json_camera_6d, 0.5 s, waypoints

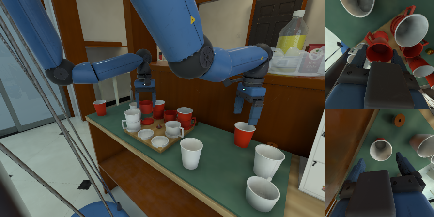R 322 28 576, 1 92 39, 5 39 -92, 92. L -84 -21 742, 1 92 39, 100 -3 5, 70. Base. Camera 393, -2 -92 -38
{"right": {"position": [0.322, 0.028, 0.576], "rotation": [0.998, -0.034, 0.043, 0.053, 0.386, -0.921], "gripper": 0.092}, "left": {"position": [-0.084, -0.021, 0.742], "rotation": [-0.061, -0.385, 0.921, 0.998, -0.032, 0.053], "gripper": 0.070}, "base": [0.000, 0.000, 0.000]}

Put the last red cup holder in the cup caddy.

{"right": {"position": [0.330, 0.042, 0.577], "rotation": [0.998, -0.039, 0.044, 0.055, 0.384, -0.922], "gripper": 0.092}, "left": {"position": [-0.084, 0.019, 0.757], "rotation": [-0.070, -0.385, 0.920, 0.997, -0.038, 0.059], "gripper": 0.065}, "base": [0.000, 0.000, 0.000]}
